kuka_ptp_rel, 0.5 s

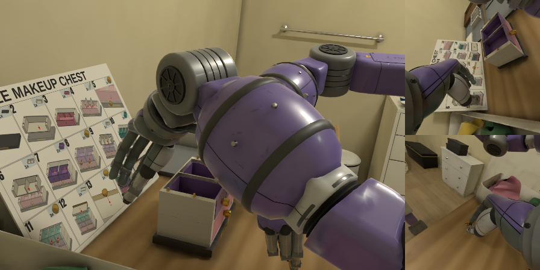R joints 123 0 -104 73 131 -58 -47, 407 173 60, -24 -9 -97, -34 94 -1, 2, tips 15 35 124, 16 58 125, 7 45 63, -11 43 56. L joints 96 47 -43 87 75 -71 -45, 649 241 159, 38 18 -91, -42 91 0, 30, tips 15 -24 124, 21 -69 125, 4 -69 125, -13 -70 122. Torso joints 333. Base. Camera 419 728 426, 24 -92 -32, -95 -28 9

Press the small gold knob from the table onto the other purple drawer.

R: PTP_REL {A1 0.29, A2 0.86, A3 -0.30, A4 0.67, A5 0.93, A6 0.14, A7 3.87}
R: GRIP(0.0)
